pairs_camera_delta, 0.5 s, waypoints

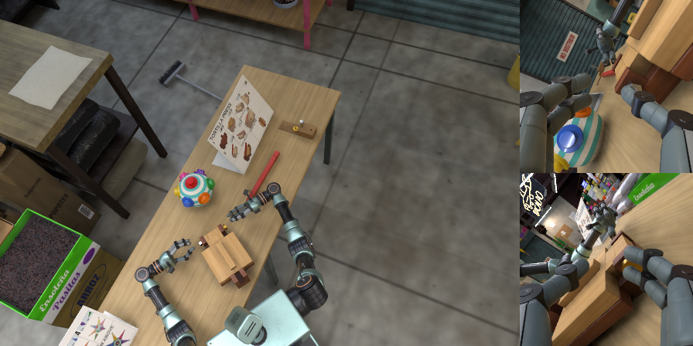R -128 211 1876, -83 53 -17, -28 -14 95, 35, tips 0 -27 145, 12 26 147, -12 25 147. L -325 338 1839, 83 -53 18, 32 71 63, 30, tips 0 24 145, 12 -23 146, -12 -23 147. Base. Camera 1845, -11 -45 -88

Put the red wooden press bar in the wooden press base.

R: position x=-13 y=-55 z=-107 rotation rx=-0.1 ry=-0.1 rz=+0.0 thumb thumb_x=+0 thumb_y=+0 thumb_z=+0 index index_x=+0 index_y=-1 index_z=+0 middle middle_x=+0 middle_y=+0 middle_z=+0 | L: position x=-13 y=-56 z=-107 rotation rx=+0.1 ry=+0.2 rz=-0.1 grip=-1 thumb thumb_x=+0 thumb_y=+0 thumb_z=+0 index index_x=+0 index_y=+1 index_z=+0 middle middle_x=+0 middle_y=+0 middle_z=+0 | base forward=+0 left=+0 turn_left=+0.0
